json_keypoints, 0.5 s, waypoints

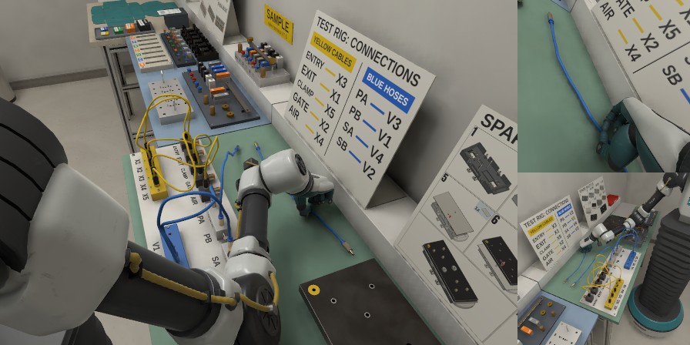R 454 -509 850, -8 -14 -99, 80 -61 2, 0, tips 17 38 107, 19 52 108, 7 45 63, -10 43 56, -22 42 51. Base. Camera -151 -354 1480, 77 -4 -64, -5 -100 0
{"arm": {"points": [463.1, -491.4, 968.3, 445.7, -502.5, 849.7, 461.6, -514.6, 850.2], "thumb": [17.0, 38.4, 107.2], "index": [19.0, 52.1, 108.4], "middle": [6.6, 44.7, 62.6], "ring": [-9.9, 43.1, 56.1], "little": [-21.7, 41.7, 51.1]}, "base": [0.0, 0.0, 0.000]}

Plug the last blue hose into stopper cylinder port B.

{"arm": {"points": [465.0, -488.4, 966.5, 447.1, -498.7, 847.8, 463.4, -510.7, 848.1], "thumb": [21.0, 61.8, 89.4], "index": [23.9, 31.1, 90.5], "middle": [6.6, 44.7, 63.0], "ring": [-10.1, 42.6, 55.7], "little": [-21.3, 41.6, 51.3]}, "base": [-0.2, -0.3, 0.000]}
